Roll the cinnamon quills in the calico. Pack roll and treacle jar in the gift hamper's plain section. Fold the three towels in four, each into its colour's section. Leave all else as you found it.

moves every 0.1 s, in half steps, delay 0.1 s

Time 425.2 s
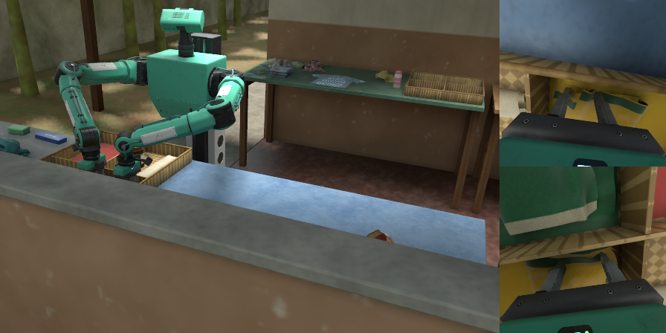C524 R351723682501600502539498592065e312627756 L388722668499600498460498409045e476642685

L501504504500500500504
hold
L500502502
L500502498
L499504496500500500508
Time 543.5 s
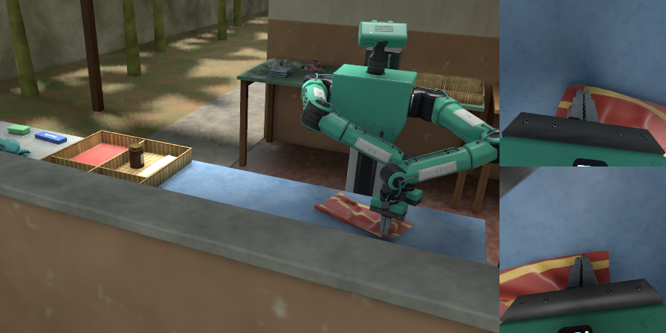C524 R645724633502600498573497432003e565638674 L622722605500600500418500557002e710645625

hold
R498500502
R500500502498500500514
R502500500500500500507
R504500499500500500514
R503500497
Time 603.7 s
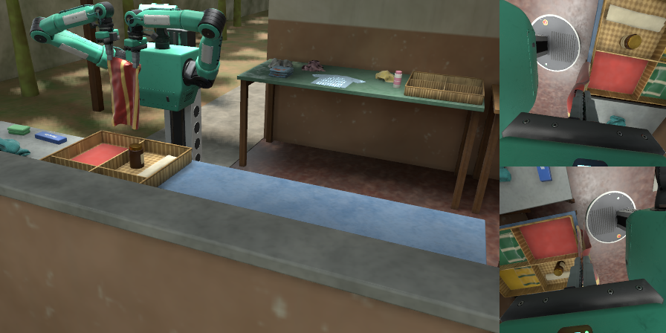C524 R342624811506600497540500592003e255596842 L374629798494600502460500409002e464572763

R502524502 L502526500
R501524504e494508501 L503524503
R501526504e494508501 L503524503
R503524503e496512499 L502522500
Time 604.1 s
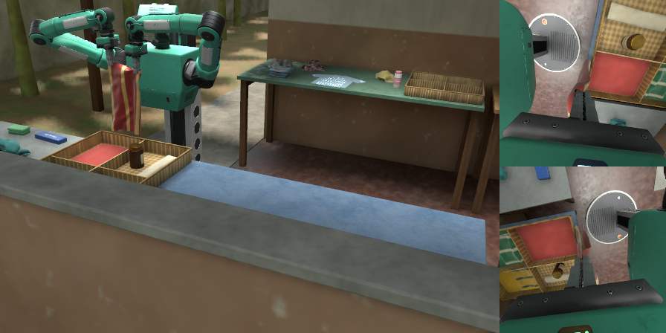C524 R342629811506600497540500592003e254598842 L374635798493600503460500409002e463574761

R502516502 L502514500
hold
hold
hold
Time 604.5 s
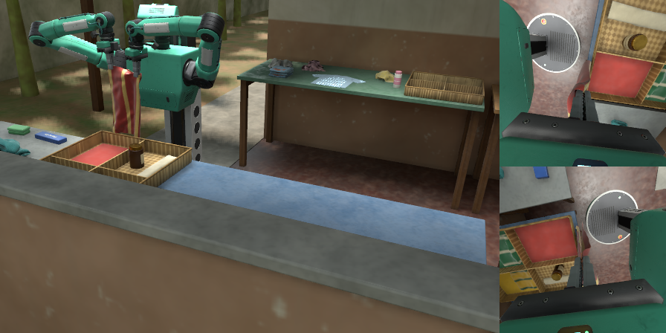C524 R342633811506600497540500592003e254599842 L374637797493600503460500409002e463575761

hold
hold
R504498499 L502500500
hold
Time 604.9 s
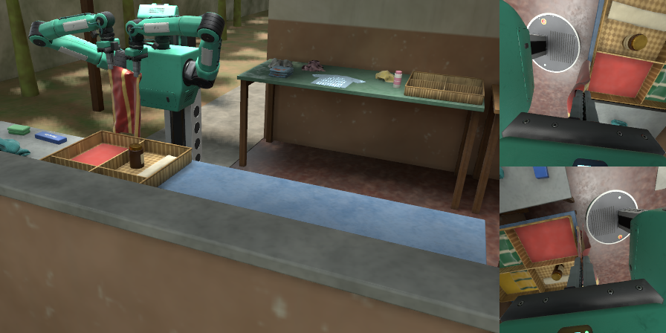C524 R342632811506600497540500592003e254599842 L374637797493600503460500409002e463575761

hold
hold
hold
hold
hold
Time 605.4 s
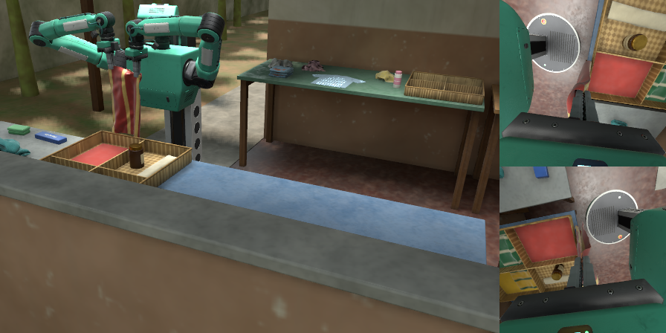C524 R342632811506600497540500592003e254599842 L374637797493600503460500409002e463575760

hold
hold
hold
hold
R492508483498500500500 L494508483
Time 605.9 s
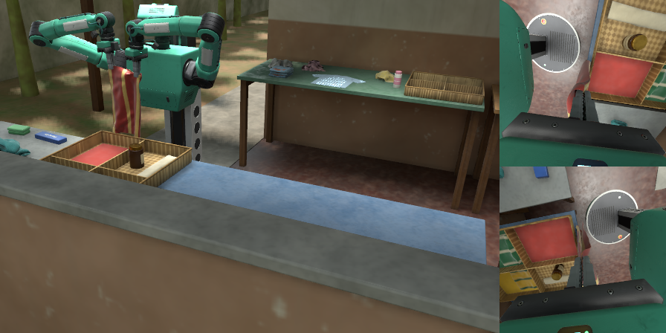C524 R342632811506600497540500592003e254599842 L374637797493600503460500409002e463575760

R484518463 L486518464498500500500e493512487
R478522454497500503500 L482524455498498500500e491512488
R478520456 L482522457496498501500
R481516459495500503500 L483522461
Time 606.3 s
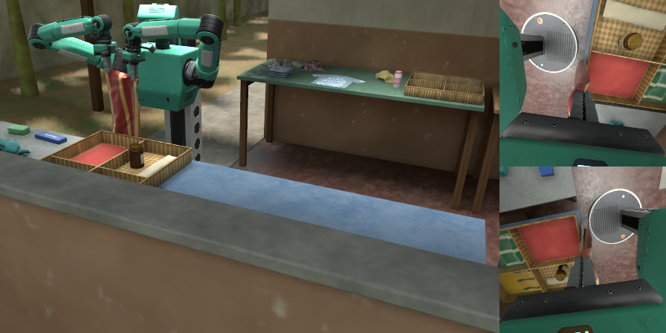C524 R338636803506600496540501592003e253603840 L370642789493600502460499408002e461578758

R481518459 L485522460497500503500
R480520457496498501500 L485522458495500503500
R482520457494498501500 L485522458e492512490
R483520461495500503500 L486524464494500501500
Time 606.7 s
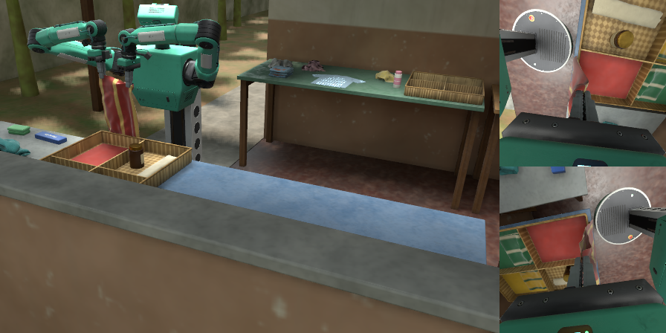C524 R334641793505600494539504592003e251608838 L367647780492600499460496408002e459581755

R484522465495500503500e499510496 L487522468493500504500
R487524466493500504500 L487522468493500504500
R487524466493500504500 L487522470495500503500
R486524464493500504500 L487524468494500501500
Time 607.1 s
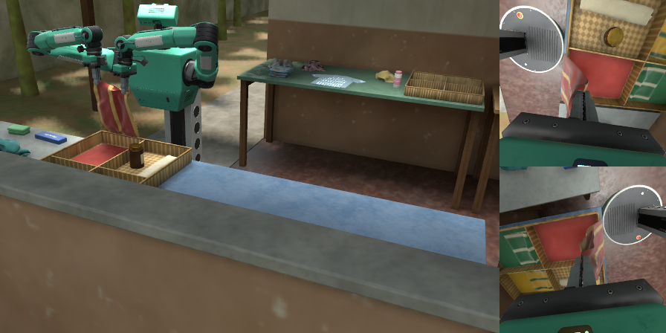C524 R330646785502599489539509592003e251611837 L363652772490599495460492409002e457584752

R486524464492500502500 L487522466492500502500
R487524466492500502500 L487522466493500504500e490508492
R487524468495500503500 L487522468495500503500e492508493
R487526466495500503500 L489524468495500503500
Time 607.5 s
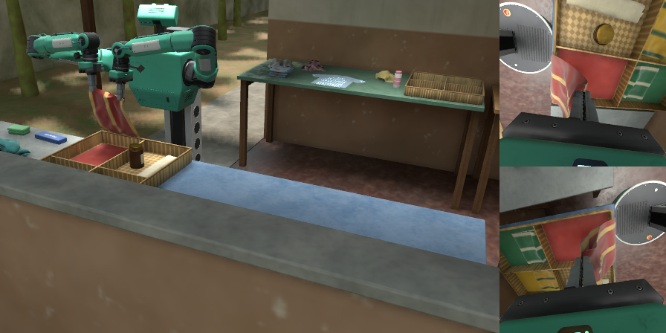C524 R327652777501599485539514591003e251614835 L360658765489599491460487409002e455586751

R487526466493500504500 L488524466493500504500
R484528465493500504500 L486526464493498504500
R484528463493500504500 L487530466493498504500
R484530463491500504500 L486530464491500504500
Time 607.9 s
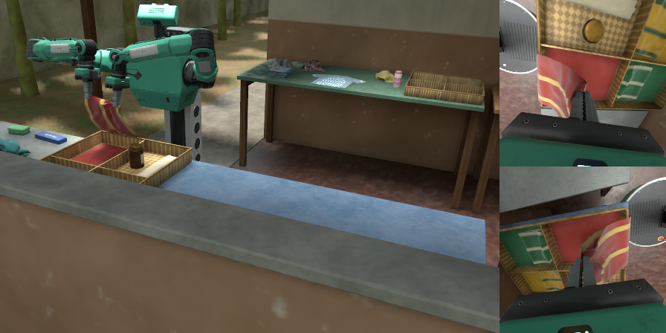C524 R323658768499598481539518590003e250619834 L357664757487598486461482410002e453590748

R484532465491500504500 L486530464491500504500
R484530465491500504500e499514496 L486530464493500504500e484514491
R486530464493500504500 L486530464493500504500
R486528464493500504500 L486530464491500504500
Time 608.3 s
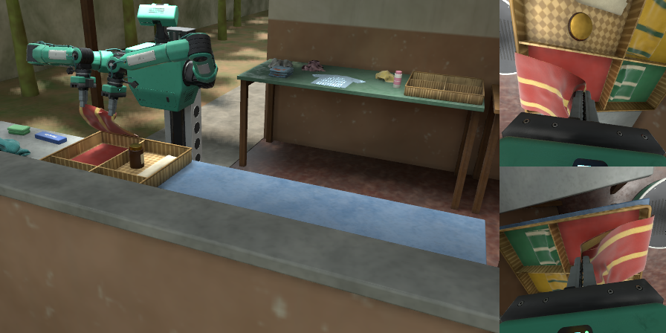C524 R319666760496597475538525589003e250622832 L353671748484597481461476411002e450593747

R486530462491500504500 L486530464491500504500
R487532466493500504500 L487530468493500504500
R487532468492500502500 L488532472494500501500
R487532470492500502500 L488532472494500501500e480518492
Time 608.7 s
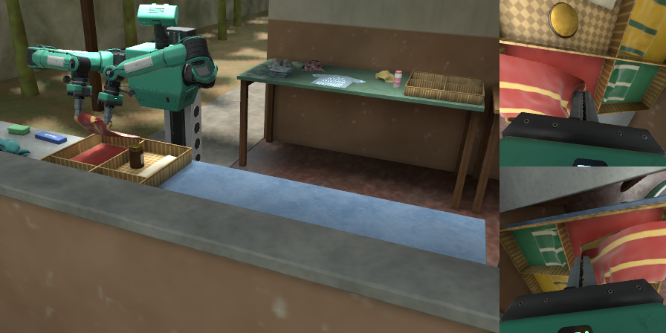C524 R316673752494595470538530588003e251627830 L350678741482595475462470412002e447597744

R486532472495500503500 L486534472495500503500e482518492
R487530470495500503500 L488532472495500503500
R489532468495500503500 L488530472495500503500
R487534470493500504500 L490532472493500504500
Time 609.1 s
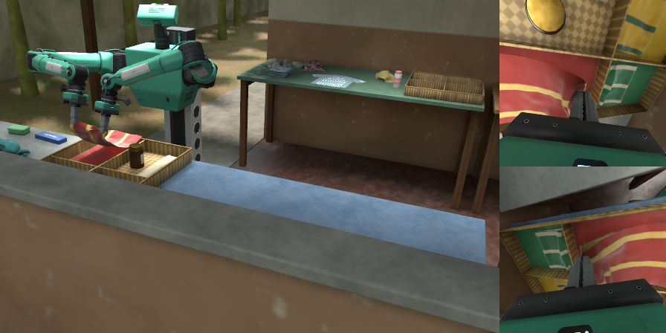C524 R313681745492594466537534586003e251631828 L346686734480594472463467414002e443601743

R488532474 L490530473
R493518485496500501500 L495518485496500501500
hold
hold
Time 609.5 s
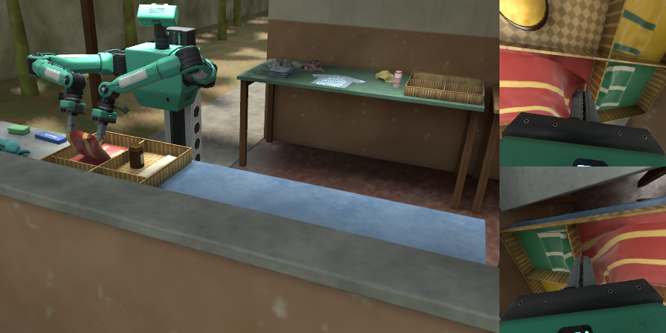C524 R311686740491593464537537585003e251633828 L344691729479593469463463415002e442604742

hold
hold
hold
hold
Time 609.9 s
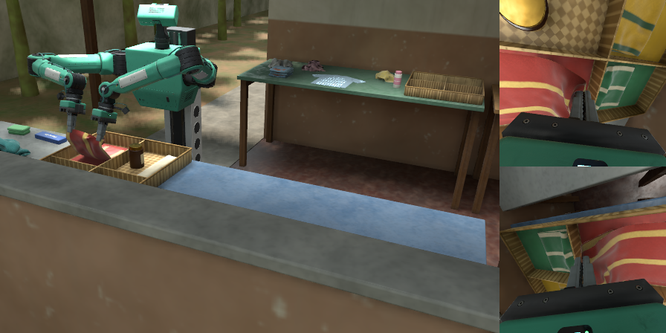C524 R311686740491593463537537585003e251633828 L344691730479593469463463415002e442604742

hold
R496510491498500500500 L496510491498500502500
R491524479497500503500e506508490 L491524479497500503500
R490530473497500503500 L488530474e482520494
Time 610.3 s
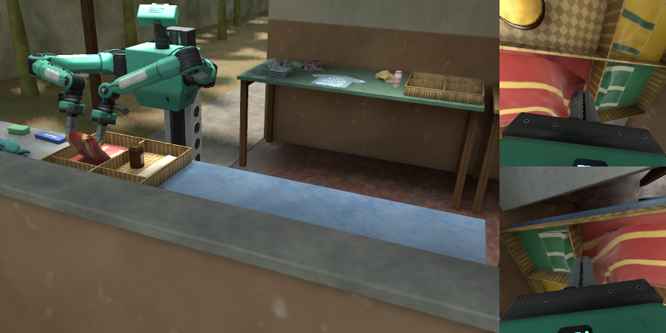C524 R310689738491592462536538585003e252634827 L343694727478592468463462415002e441606741

R490528473496500501500 L490528473496500501500
R491526475496500501500 L491524477
R491528477497500503500 L491526479497500503500
R493528475495500503500 L493524475495500503500
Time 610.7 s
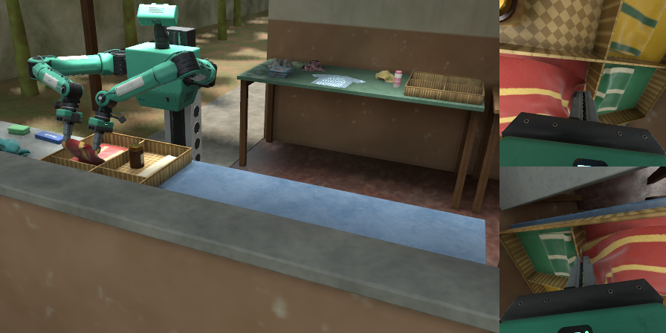C524 R307695732490591461536540584003e253637825 L341700722478591466464460416002e437610740

R494526481 L495524478
R503514505502500500500 L502516502502500500500
R513502532509500496500 L512508526509500496500
R518496545511500496500 L516502537511502496500
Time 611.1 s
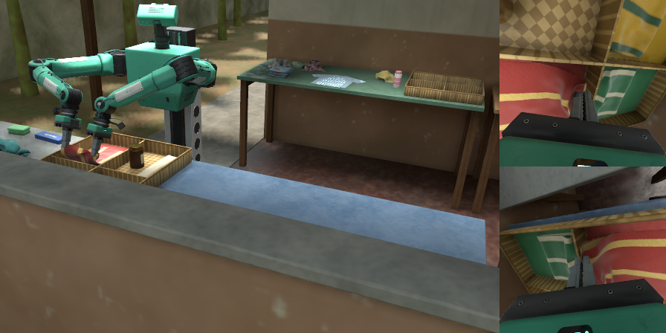C524 R307700732491592462537538585003e253639824 L341704721478592468463462415002e437613739

R520498547513500495500 L516502537513500495500e504500499
R520502545513500495500 L518504537513500495500e502500500
R520504545513500493500 L519504539513500495500
R520508543513500493500 L518508535513500493500
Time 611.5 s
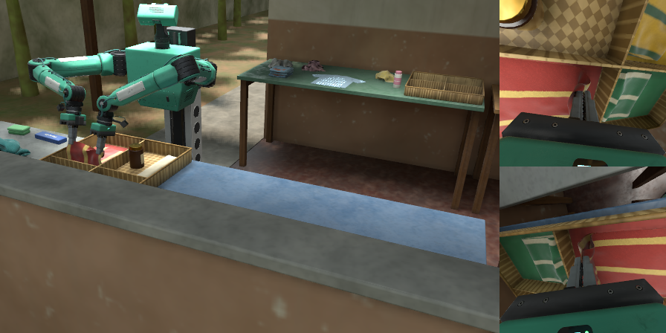C524 R312700742495596471538529588003e252639826 L345705729482596477462472412002e439613739

R521514540515500495500 L515512533513500493500
R519516541515500495500 L513516532515500495500
R521516540515500493500 L513516530515500495500
R519516541515500493500 L513514530515500495500
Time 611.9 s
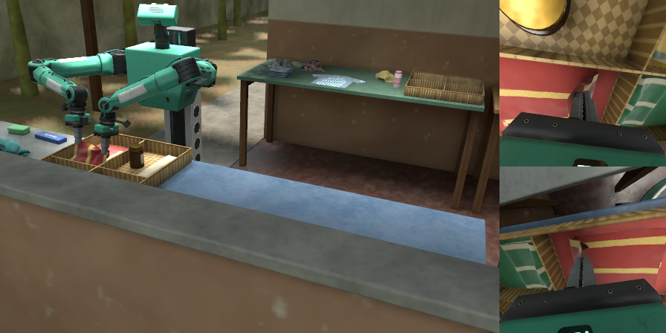C524 R316704751499598481539517590003e251641827 L347709736486598487461483410002e439616738

R517516541515500495500e498504500 L513514530513500493500
R517516539513500495500 L513514530513500493500e494512499
R516518537513500495500 L513514530513500495500e495512497
R516522537513500495500 L513514530513500495500e497516497
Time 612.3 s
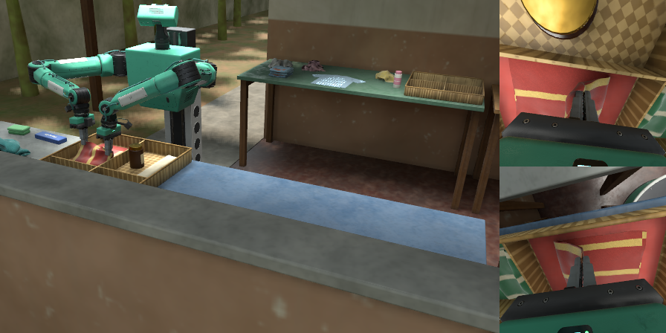C524 R319708759503600492540506592003e251642828 L350712742491600497460494408002e439618737

R515520533511500496500 L512514526511500496500
R511512520507500496500 L508508517507500496500
hold
hold
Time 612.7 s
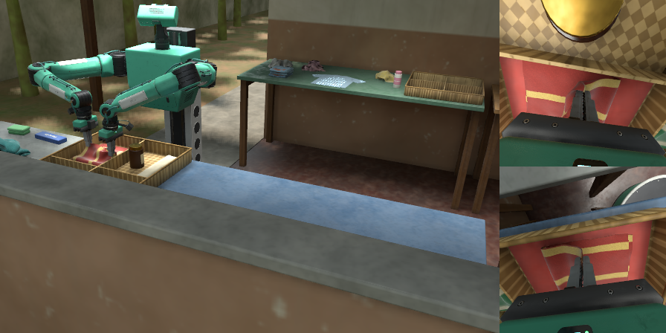C524 R321711763506600497540500592003e251645828 L351714746493600503460500408002e439620737

hold
R507500515 L507500513
R514504526500498500500 L513502524
R515506532 L517500529
R517506533 L516500527
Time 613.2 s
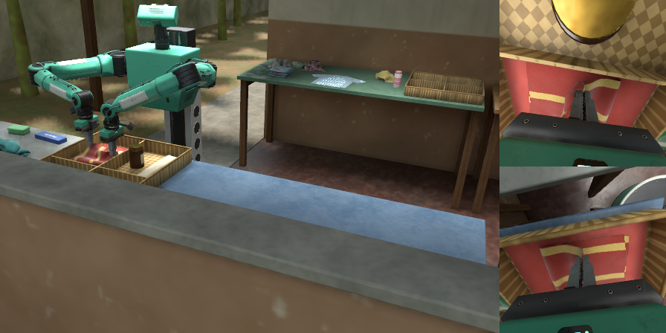C524 R323712767506600497539500592003e250645829 L353715749493600503460500408002e440620737

R517506533 L514502528
R517506531 L515502530
R515506530 L515502530e500494500
R513504530 L515502530e498494500
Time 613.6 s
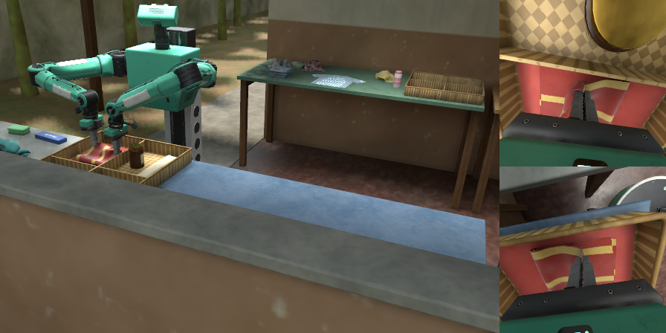C524 R326713774506600497539500592003e249646830 L356715755493600503460500408002e441618737

R513504530500500498500 L515502532e498498500
R513506532 L515504532
R513506530 L513502530
R512504528 L512502528
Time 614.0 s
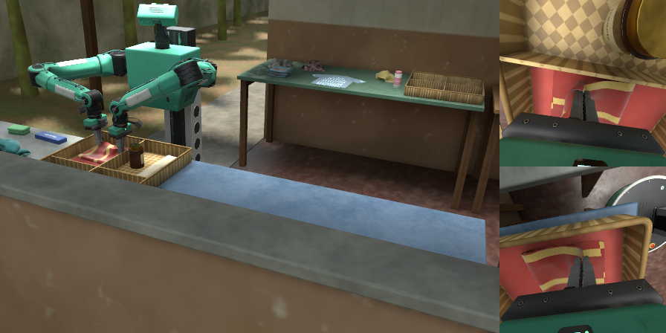C524 R329715780507600497539500592003e248648832 L359716761493600503460500408002e441618737

R508502519 L508500517
L504500507
hold
hold
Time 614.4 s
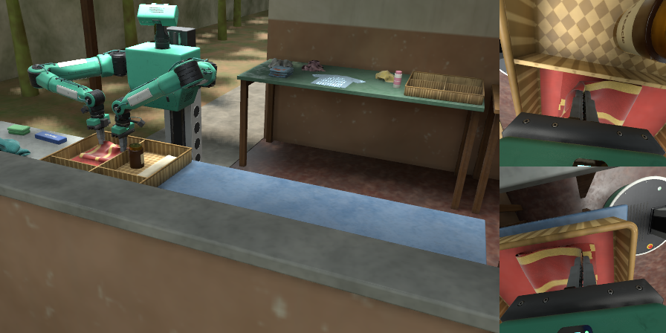C524 R330715783507600497539500592003e248648833 L360717764493600503460500408002e441618737

R502502500 L502502500500500498500
R500506500500500498500 L502506498499500496500
R500508498499500496500 L502510498499500496500
R498506498499502496500 L500510498497500497500
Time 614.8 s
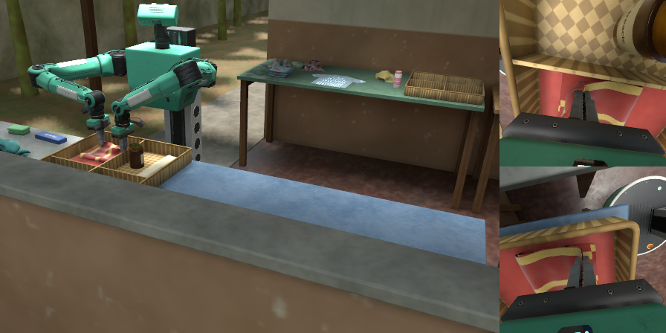C524 R330717783508600497539500592003e248649833 L360718764495600503460501408002e440618737

R500506500499502496500 L500510498497500495500
R500506500499500496500 L502508498
R500506500497500497500 L502508500499502496500
R502504500 L502508500
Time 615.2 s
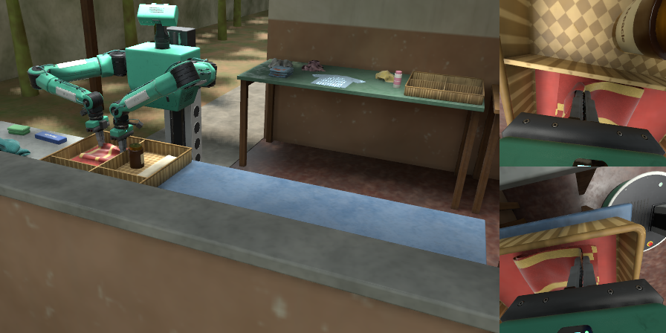C524 R329718782511599496540499592003e247650835 L360720763498600501460500408002e437619737

R502504502500500498500 L502506502498500498500
R504504501500500498515 L504506499
R505502505500500498509 L502504500500500498500
R504500509500500500508
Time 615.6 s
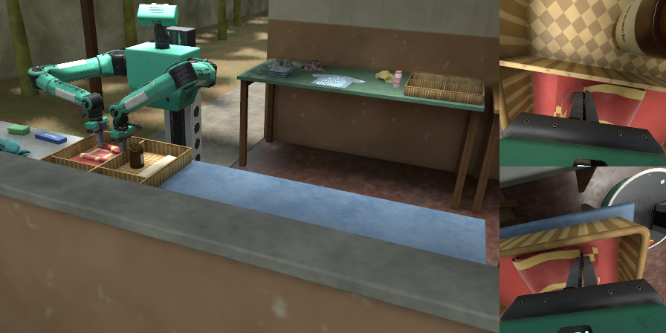C524 R330719782512599495540500592016e247651836 L360722763500600500460500409002e436620737

R504498511
R507498515500500500524 L502498502
R509498514
R509498512500500500532
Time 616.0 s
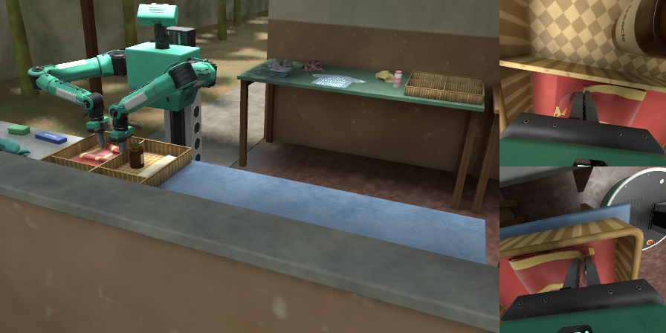C524 R331719785513599495540500592012e246652836 L360722763500600500460500409002e436620737

R507498513
R504498511
hold
hold
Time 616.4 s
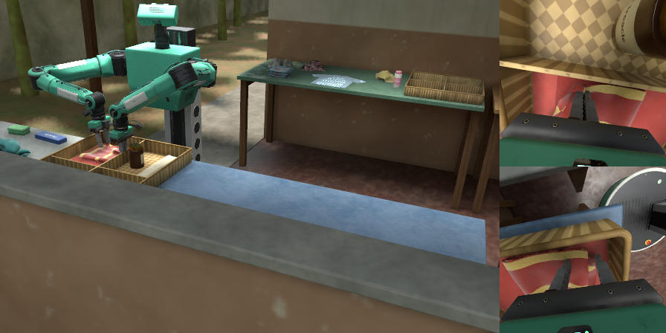C524 R332719787513599495540500592044e246652837 L360722763500600500460500409002e436620737

hold
L502500502
L502502502
hold
L502502502
hold
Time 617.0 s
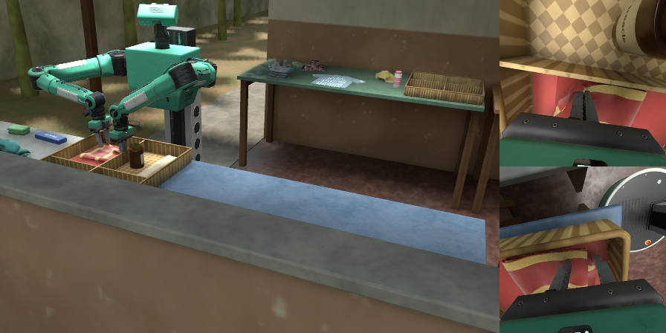C524 R332719787513599495540500592044e246652837 L360722763500600500460500409002e436620737

L500502502
L502502502502500500514
L503502505500500500507
L504500507
L504498509500500500497
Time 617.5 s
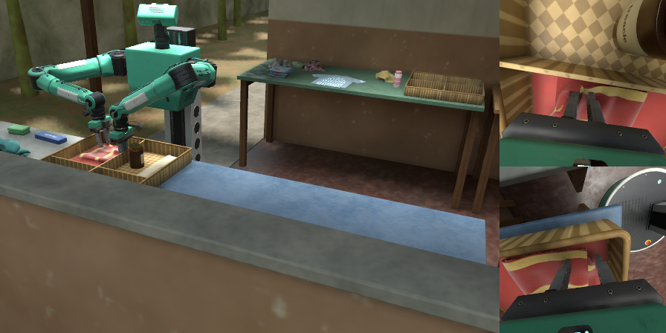C524 R332719787513599495540500592044e246652837 L360722763501600500459501409009e436620737

L506500509500500500512
L506500509
L504500507500500500507
L504500507
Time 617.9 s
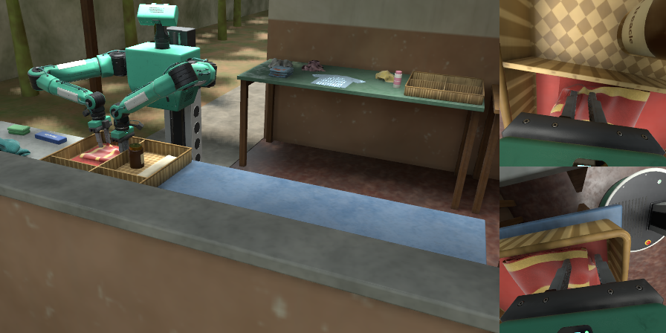C524 R332719787513599495540500592044e246652837 L361722765501600500460501409028e436620737

L504500509500500500506
L506500509
L506500507500500502506
L504500507
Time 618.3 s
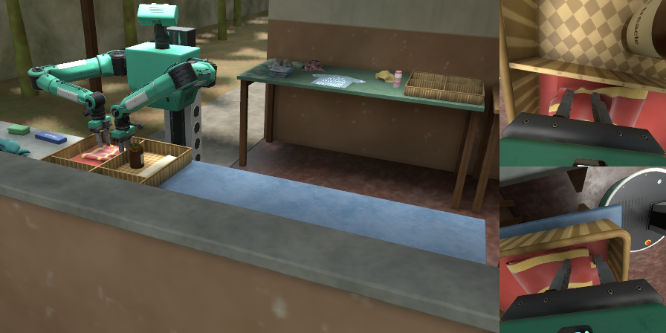C524 R332719787513599495540500592044e246652837 L362722766501600500460501409039e436620737

L504500509498500500507
L506500509
L506500507
hold
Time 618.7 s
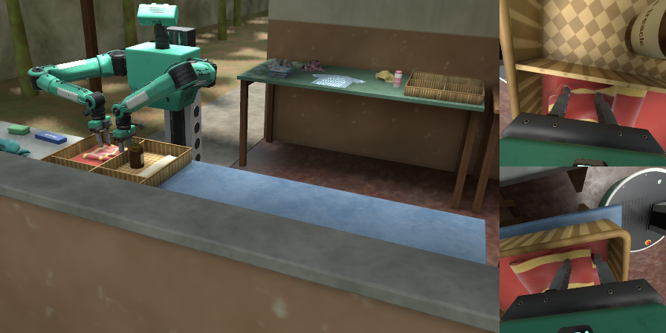C524 R332719787513599495540500592044e246652837 L362722768500600500460500409046e436620737

hold
hold
R500488502500500502500e499486496 L500488502
R501478504500500502504 L500476502
R500474502501500504500 L502472502
